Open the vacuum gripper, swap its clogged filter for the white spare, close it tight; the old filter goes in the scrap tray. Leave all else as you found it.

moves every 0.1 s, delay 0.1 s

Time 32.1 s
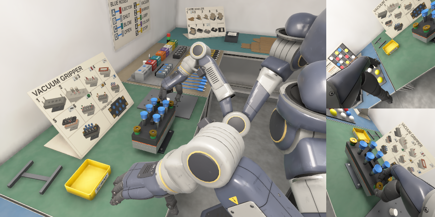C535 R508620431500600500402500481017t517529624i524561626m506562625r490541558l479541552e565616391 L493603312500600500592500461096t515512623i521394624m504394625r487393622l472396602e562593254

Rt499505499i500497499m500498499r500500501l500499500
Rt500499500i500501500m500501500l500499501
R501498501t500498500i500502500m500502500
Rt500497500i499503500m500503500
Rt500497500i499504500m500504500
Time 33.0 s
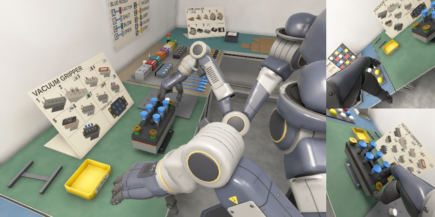C535 R508620431500600500402500481036t516521624i524572626m506571625r490541561l479540556e565616391 L493604312500600500592500461096t515512623i521394624m504394625r487393622l472396602e562593254

R502500501500504500500t499501500r500500502
R501500500500522500500r500500502l500500502e513502486
R501500500500541500500r500500502
R502500500500549500500r500500502
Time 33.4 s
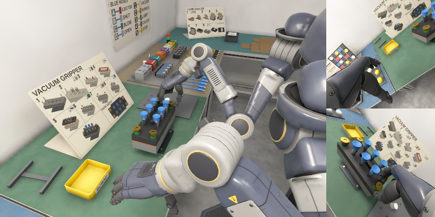C535 R508620431500600500400500504036t515522624i524572626m506572625r490540564l479540558e567616388 L493604312500600500592500461096t515512623i521394624m504394625r487393622l472396602e562593254

R502500500500551500500r500500502l500500501
R501500501500552500500e513493478
R500500501501552500500
R500500500501551500500
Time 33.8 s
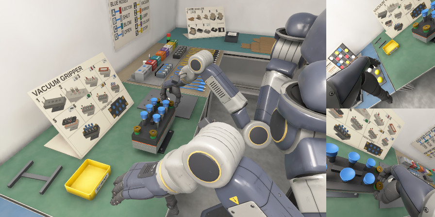C535 R508620431500600499432501573036t515522624i524572626m506572625r490540566l479539559e576616379 L493603312500600500592500461096t515512623i521394624m504394625r487393622l472396602e562593254

R501499500501548500500
R501499501501530500500
hold
hold
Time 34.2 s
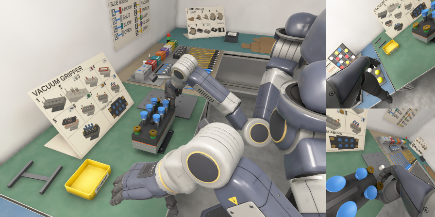C535 R508620432500600500481500598036t515522624i524572626m506572625r490540566l479539559e572610374 L493604312500600500592500461096t515512623i521394624m504394625r487393622l472396602e562593254

hold
R501499500500500500500t500504500i500495500m500495500
Rt500505500i500494500
Rt500505500i500494500m500495500
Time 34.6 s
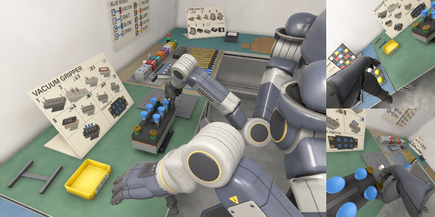C535 R508620432500600500481500598031t515524624i524570626m506569626r490540566l479539559e572610374 L493603312500600500592500461096t515512623i521394624m504394625r487393622l472396602e562593254

Rt500504500i500494500m500495500
Rt500504500i500494500m500495500
Rt500499500i500494500m500495500
R502500501500496500500t500501499i500498499m500499499
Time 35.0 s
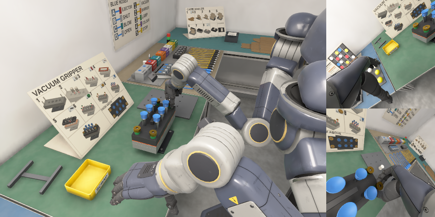C535 R508620432500600500481500598021t515527625i524563626m506564626r490540566l479539559e572610374 L493603312500600500592500461096t515512623i521394624m504394625r487393622l472396602e562593254

R502500500500478500500t500509498i499496498m500496498r500500499l500500499
R502500500499459500500t501518495i498493497m500494497r500500497l500500497e513513506
R502499500499451500500t501521494i498490497m500491496l501500497
R502498501500449500500r500500497
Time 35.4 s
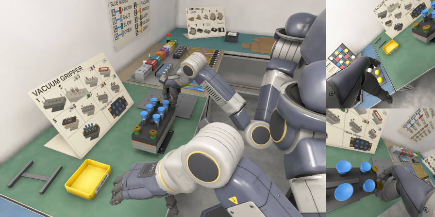C535 R508620431501600500442501582019t516529624i524562625m506563625r490540564l478540557e575613375 L493604312500600500592500461096t515512623i521394624m504394625r487393622l472396602e562593254

R501498501500449501500i499489497m500490496r500500497l501501498
R501498501500449501500l500500498
R501498501500449501500t500519494i498490497r500500497l500500498e472496522
R501498501499452501500i498491497l500500498
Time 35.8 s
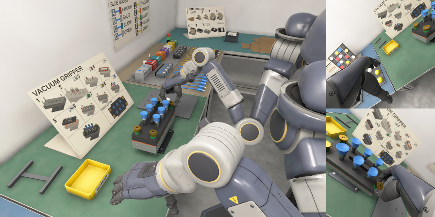C535 R508620431501600501401501517018t516529624i524561625m506563625r490540561l479540555e572617383 L493603312500600500592500461096t515512623i521394624m504394625r487393622l472396602e562593254

R501497502499470501500r500501497l500501498
hold
R501498501
Rm499492497r499501498l500501498
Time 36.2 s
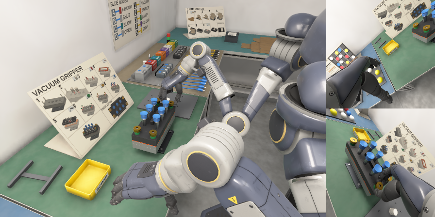C535 R509620431500600500402500481018t517529624i524561625m506563625r491541558l479541553e564615390 L493604312500600500592500461096t515512623i521394624m504394625r487393622l472396602e562593253

hold
R500498501500500500500
hold
Rt499515496i499493498m500494498r500501500
Rt500505499i500498499m500498499
Rt500499500i500501500m500501500r500499500
Rt500498500i500502500m500502500r500499500
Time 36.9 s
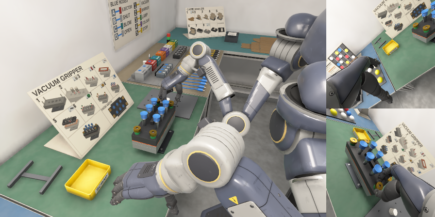C535 R508620431500600501402500481020t517528625i525562625m506563625r490542556l478542551e564615390 L493603312500600500592500461096t515512623i521394624m504394625r487393622l472396602e562593253

Rt500498500i500503500m500504500
Rt499497500i500504500m500505500
Rt499494499i500509500m500507500r500499502l501498502
R502500501t498495499i499507500r500499506l501498505
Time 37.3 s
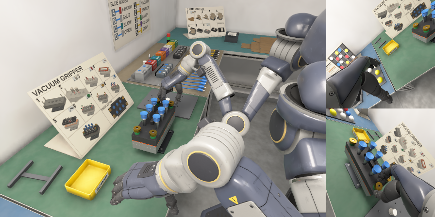C535 R508619431500600500402500481028t517524625i524566625m506568625r490541556l478542551e564615390 L493604312500600500592500461096t515512623i521394624m504394625r487393622l472396602e562593253

Rt499498500r500499505l500499504
Rm501501500l500499503
R501500500500504500500r500501504l500500503
R501500500500522500500r500500504e514502486
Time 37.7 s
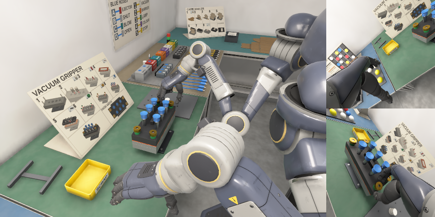C535 R508619432500600500402500482036t515521625i524572625m506572625r490540562l479539556e564615390 L493604312500600500592500461096t515512623i521394624m504394625r487393622l472396602e562593253

R502500500500541500500r500500503l500500503
R502499500500549500500r500500502
R501499500500551500500r500500501e522499477
R500500500501552500500
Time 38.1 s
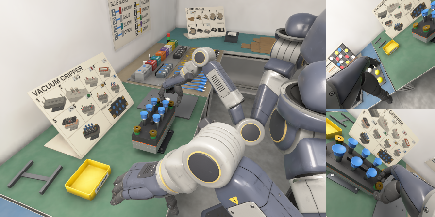C535 R509620431501600499409501541036t515521625i523572625m507572625r490540566l479539559e573617382 L493603312500600500592500461096t515512623i521394624m504394625r487393622l472396602e562593254

R500500500501551500500
R501500501501551500500
R501499501501548500500
R501499500501530500500
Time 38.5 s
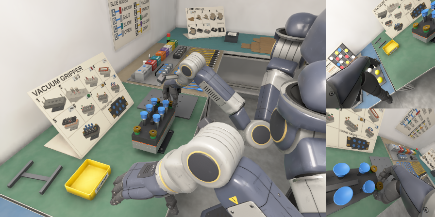C535 R508620432501600500464501593036t515521625i523572625m507572625r490540566l479539559e575612374 L493604312500600500592500461096t515512623i521394624m504394625r487393622l472396602e562593254

R501499500501510500500
hold
hold
Rt500505500i500496500m500496500
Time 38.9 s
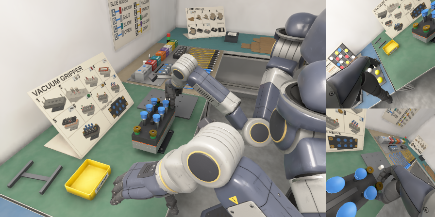C535 R508620432500600501481500598036t515521625i523572625m507572625r490540566l479539559e572610373 L493603312500600500592500461096t515512623i521394624m504394625r487393622l472396602e562593254

Rt500506500i500495500m500495500
Ri500495500m500495500
Rt500505500i500495500m500495500
Rt499505500i500495500m500495500
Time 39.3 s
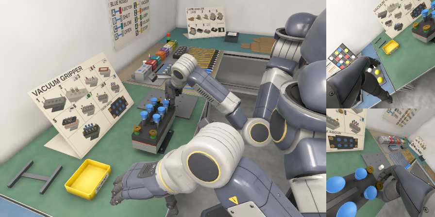C535 R508620432501600501481500598025t516527625i523567626m507567625r490540566l479539559e572610373 L493604312500600500592500461096t515512623i521394624m504394625r487393622l472396602e562593254

Rt499500500i500494500m500495500
R501499501500497500500i500497500m500499500
R501500501499478500500t500509498i500497499m499496498r500500499e509506500
R502500500499459500500t501518495i499494498m499493497r500500497l500500498
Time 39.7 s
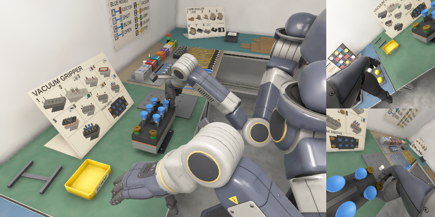C535 R508620432501600500474500597022t515526625i524563626m507564626r490540566l479539559e572610373 L493604312500600500592500461096t515512623i521394624m504394625r487393622l472396602e562593254

R502499500500451501500t502523493i499491497m499491496l501500497
R501499501500449501500m500491496r500500497
R501498501500449500500i498490496m500490496r500500497l501501497
R501498501500449500500t501521493r500500497
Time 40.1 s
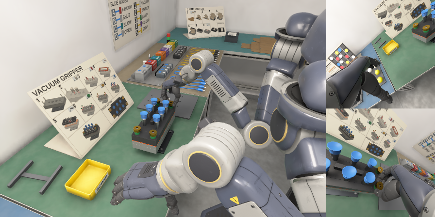C535 R508620431501600500416501554019t516529624i524562626m506563625r490540562l479539556e576615378 L493603312500600500592500461096t515512623i521394624m504394625r487393622l472396602e562593254

R501498501500448501500i498490497r500500497l500500498e472496521
R501498501499452501500r500501497l500500498
R501497501499471501500
R501497501499490501500
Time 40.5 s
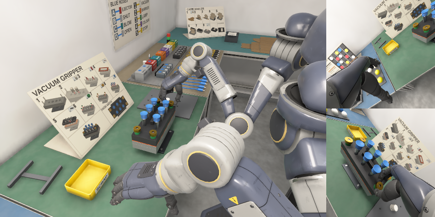C535 R509620431500600501401500485019t517529625i524562625m506562625r490541559l479540553e566615387 L493603312500600500592500461096t515512623i521394624m504394625r487393622l472396602e562593254

Rt499521493r500501498l500501498
hold
R500498501500500500500
Rr499501499l500501499
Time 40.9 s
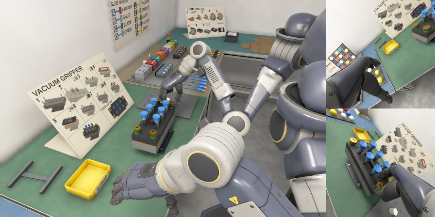C535 R509620431500600500402500481019t516529625i524562626m506563625r490542557l479541551e564614389 L493603312500600500592500461096t515512623i521394624m504394625r487393622l472396602e562593254

Rt499516495i499493497m500493497l500501500
Rt500506499i500497499m500498499r500501500l500500501
Rt500499500i500501500m500501500r501499501l500499500
Rt500498500i500502500m500502500
Rt500498500i499504500m500504500
Rt500497499i500505500m500505500
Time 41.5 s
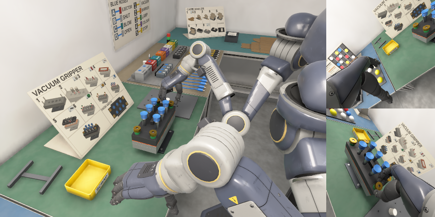C535 R508619432500600501402500481024t517526625i524564625m506564625r491542557l478541551e564614389 L493603312500600500592500461096t515512623i521394624m504394625r487393622l472396602e562593254

Rt499494499i500508500m500507500r500499502l500500502
Rt499496500r499499506l501499505
Rt499498500i500503500l501499504
Rr500499504l501498503
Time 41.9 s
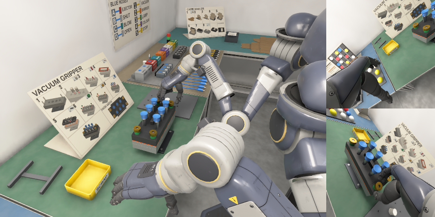C535 R508619432500600500402500481036t516521624i524572625m506571625r490540561l479540554e564614389 L493604312500600500592500461096t515512623i521394624m504394625r487393622l472396602e562593254

R502500500500504500500r500500502l500499503
R502500500500522500500r500500502
R501500500500541500500r500500502l500500502e525504476
R501500500500549500500r500500502l500500502
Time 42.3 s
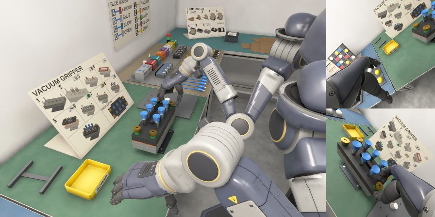C535 R508620432500600500400500504036t515521624i524572625m506572625r490540564l479539558e566615387 L493604312500600500592500461096t515512623i521394624m504394625r487393622l472396602e562593254

R502500500500551500500
R501500501501552500500
R500500501501552500500
R500499501501551500500
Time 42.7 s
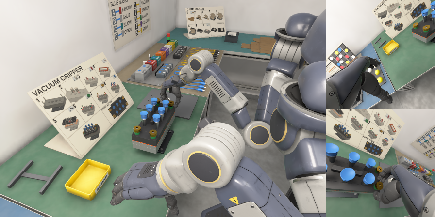C535 R508620431500600500432501573036t515521624i524572625m506572625r490540566l479539559e576615377 L493603312500600500592500461096t515512623i521394624m504394625r487393622l472396602e562593254

R501499501501548500500e487481488
R501499501501530500500
hold
R502500501500501500500
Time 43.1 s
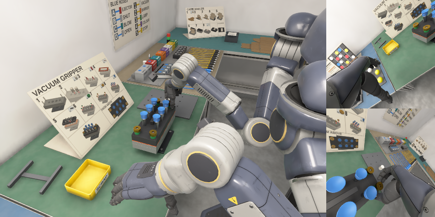C535 R508620432500600500481500598036t515521624i524572625m506572625r490540566l479539559e572608372 L493604312500600500592500461096t515512623i521394624m504394625r487393622l472396602e562593254

hold
Rt500504500i500496500m500496500
Rt500505500i500495500m500495500
Ri500495500m500495500
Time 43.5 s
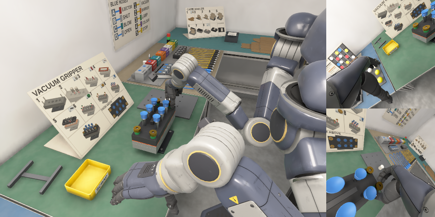C535 R508620432500600500481500598032t515523624i524570625m506570625r490540566l479539559e572608372 L493603312500600500592500461096t515512623i521394624m504394625r487393622l472396602e562593254

Rt499504500i500495500m500495500
Rt499504500i500495500m500495500
Rt500504500i500495500m500495500
Rt500499500i500494500m500497500
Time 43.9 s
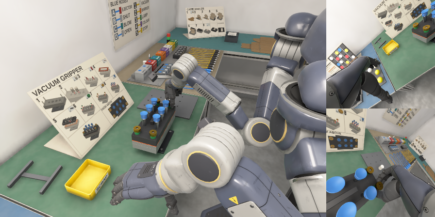C535 R508620432500600500481500598022t515527625i524564626m506564626r490540566l479539559e572608372 L493603312500600500592500461096t515512623i521394624m504394625r487393622l472396602e562593254

Rt500505499i499498499m500498499
Rt501513497i499495498m500495497r500500498l500501498
Rt502521494i498492497m500492496r500500497l501500497
R501499500500497500500t502521493i498491497m500491496r500500497l501501497
R501499500500478500500i498490496m499490496r500500497l501501497
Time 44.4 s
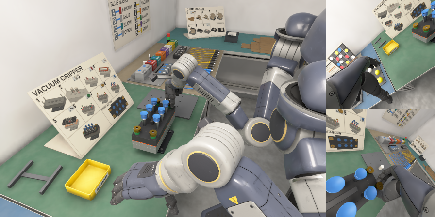C535 R508620432500600500480500598019t515529624i524563625m506563625r490540564l479539557e572608372 L493604312500600500592500461096t515512623i521394624m504394625r487393622l472396602e562593254

R501499500499458500500i499489497r500500497
R501499500499451500500r500500497l500500498
R501498501500449501500t501519494r500500497l500500498
R501498500500449501500e490505514
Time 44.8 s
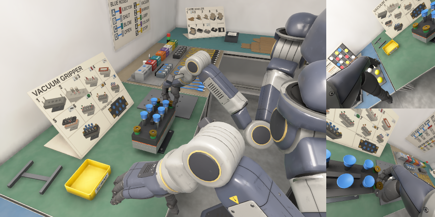C535 R508620432501600500428501569018t515529624i524563626m505562625r490540560l479540554e576613375 L493603312500600500592500461096t515512623i521394624m504394625r487393622l472396602e562593254

R501498500500449500500t501520494r500501497l500501498
R501498500500449500500
R501498500500452501500
R501498500499470501500r499501499l500501499
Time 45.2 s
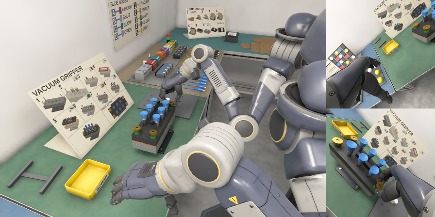C535 R508620431501600501400501499018t515529624i524562626m505561625r490541557l479541552e568615384 L493604312500600500592500461096t515512623i521394624m504394625r487393622l472396602e562593254

R501498500499489501500
R501498500
Rm500492497r500502499
hold
hold
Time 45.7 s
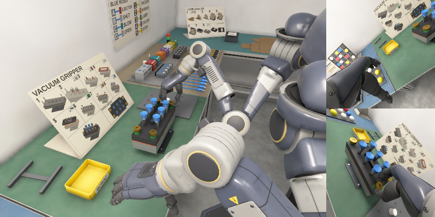C535 R508620432500600500402500481018t515529624i524562626m505561625r490543556l478542551e564614388 L493603312500600500592500461096t515512623i521394624m504394625r487393622l472396602e562593254

Rt500510497i499494498m500496498r500499500
Rt499500500i500499500m500500499
Rt500499500i500502500m500502500
Rt500498500i500503500m500503500
Rt500497500i500504500m500504500
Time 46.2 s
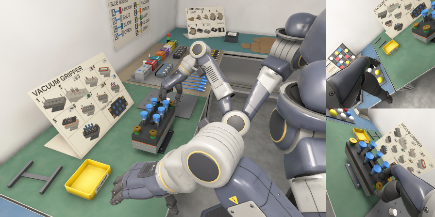C535 R508619431499600500402500481022t515526625i525564626m505563625r490542556l478542551e564614388 L493603312500600500592500461096t515512623i521394624m504394625r487393622l472396602e562593254

Rt500493500i500509500m500508500r500499502l500499501
Rt500495500r500499506l501497503
Rt500498499i499504499m501505500l500498505
Rt500501500l500499503
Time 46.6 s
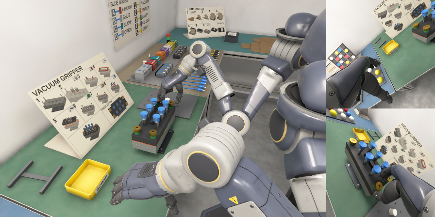C535 R508619431500600500402500481036t515521625i525572626m506571625r490541560l479540553e563614388 L493604312500600500592500461096t515512623i521394624m504394625r487393622l472396602e562593254

Rt500501500r500500502l500500502
R501500500500512500500r500500502l500500502e506500490
R501500500500533500500r500500502
R502500500500547500500r500500502l500500502
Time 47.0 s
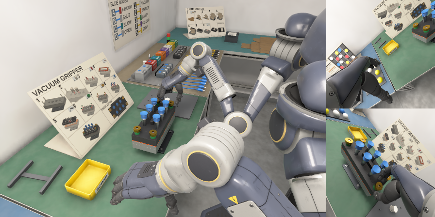C535 R508620431500600500400500495036t515521624i524572625m506572625r490541563l478539557e565614387 L493604312500600500592500461096t515512623i521394624m504394625r487393622l472396602e562593254

R502500500500551500500r500500502e527501475
R502500501501551500500l501500502
R501500501501551500500r500499501
R500500501501551500500
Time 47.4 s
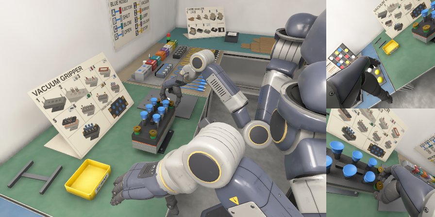C535 R509620431500600500425501566036t515521624i524572625m506572625r490541565l479539559e575614376 L493603312500600500592500461096t515512623i521394624m504394625r487393622l472396602e562593253

R500499501501551500500
R501499501501540500500
R501499501501519500500
hold
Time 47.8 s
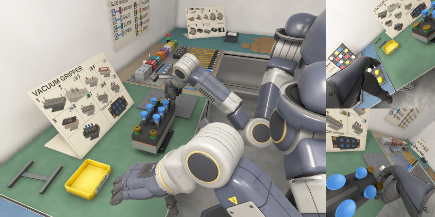C535 R508620432500600500480500598036t515522624i524572625m506572625r490540566l479539559e573609372 L493604312500600500592500461096t515512623i521394624m504394625r487393622l472396602e562593253

hold
hold
Rt500505500i500496500m500496500
hold
Rt500505500i500496500m500496500
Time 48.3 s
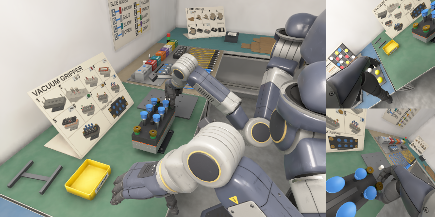C535 R508620432500600501481499598034t515523624i524571625m506571625r490540566l479539559e572608372 L493603312500600500592500461096t515512623i521394624m504394625r487393622l472396602e562593253

Rt500504500i500496500m500496500
Rt500504500m500496500
Rt500499500i500496500m500496500
Ri500496500m500495500
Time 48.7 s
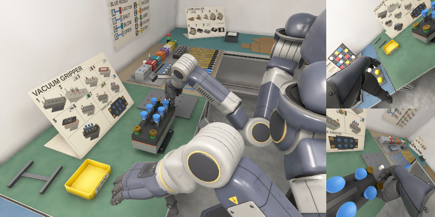C535 R508620432500600501481499598023t515527625i524566625m506566625r490540566l479539559e572608372 L493603312500600500592500461096t515512623i521394624m504394625r487393622l472396602e562593253

Ri500496500m500501500
R502500500499489500500t500505499i500499500m500499499e505501499
R502500500499468500500t501514497i499497499m500495498r500501498l500500498
R501499500500453500500t501516496i499495498m500493498r500500497
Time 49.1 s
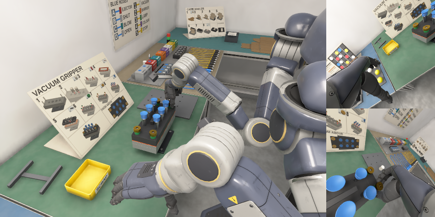C535 R508620432500600500474500597023t515526624i524563625m506564625r490540566l479539559e573608371 L493603312500600500592500461096t515512623i521394624m504394625r487393622l472396602e562593254

R501498500500449500500i499493497r500500497l501500497
R501498501500449500500t500515495i499492497m499492497r500500497
R501498501500449501500t500517495i498491497m499491496r500500497l501500498
R501498500500449501500t500518494r500500497l500500498e475498520
